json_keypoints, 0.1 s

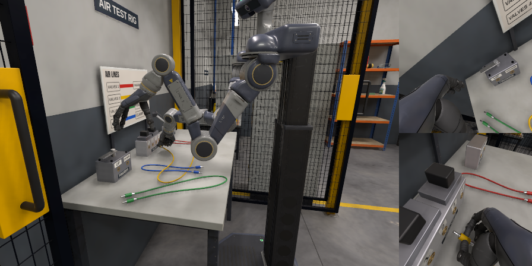R 546 -202 33, 46 17 -87, -11 -96 -25, 1, tips 18 35 106, 20 57 108, 6 46 62, -10 44 55, -22 42 50. L 498 237 262, 0 0 -100, -100 0 0, 96, tips 15 12 123, 21 -106 124, 4 -106 125, -13 -107 122, -28 -104 102. Base. Camera 210 941 430, 9 -96 -26, -100 -9 0
{"right": {"points": [491.6, -222.5, 137.4, 547.7, -191.5, 35.3, 545.3, -211.8, 30.1], "thumb": [18.4, 35.0, 105.6], "index": [19.7, 56.5, 107.6], "middle": [6.3, 45.7, 62.2], "ring": [-10.1, 43.5, 55.0], "little": [-22.3, 42.1, 50.0]}, "left": {"points": [498.4, 237.5, 382.3, 440.2, 237.4, 262.4, 556.2, 237.4, 262.2], "thumb": [15.0, 12.0, 123.1], "index": [21.1, -105.7, 124.2], "middle": [4.0, -106.2, 125.3], "ring": [-12.6, -106.9, 121.5], "little": [-28.2, -104.4, 102.2]}, "base": [0.0, 0.0, 0.000]}

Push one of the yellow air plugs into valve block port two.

{"right": {"points": [491.6, -222.5, 137.4, 547.6, -192.1, 35.2, 545.4, -211.3, 30.2], "thumb": [18.8, 43.9, 101.3], "index": [20.6, 47.6, 102.4], "middle": [6.3, 45.7, 62.3], "ring": [-10.2, 43.7, 54.8], "little": [-21.7, 42.1, 50.5]}, "left": {"points": [498.2, 237.5, 382.3, 440.1, 237.5, 262.3, 556.1, 237.5, 262.2]}, "base": [0.1, 0.1, 0.000]}
